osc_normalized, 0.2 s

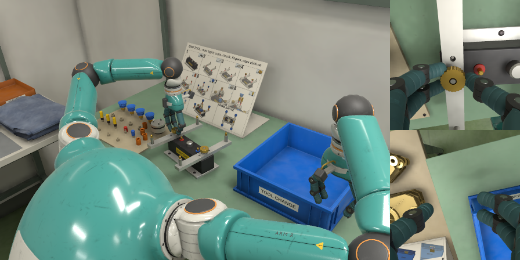R 368 -380 183, 0 0 -100, 15 99 0, 51, tips 0 -34 145, 12 34 147, -12 34 147. L 465 254 90, 0 2 -100, -25 -97 -2, 19, tips 0 18 145, 12 -18 147, -12 -18 146. Camera -286 -602 774, 60 61 -52, 69 -72 -4

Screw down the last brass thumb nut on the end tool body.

[0.000, 0.000, 0.000, 0.000, 0.000, 0.000, 0.20, 0.000, 0.000, 0.000, 0.000, 0.000, 0.000, 0.000, 0.000, 0.000, 0.000, 0.000, 0.000, 0.000, 0.000, 0.000, 0.89, 0.000, 0.126, 0.056, 0.000, -0.107, 0.038, 0.000, -0.101, 0.037]
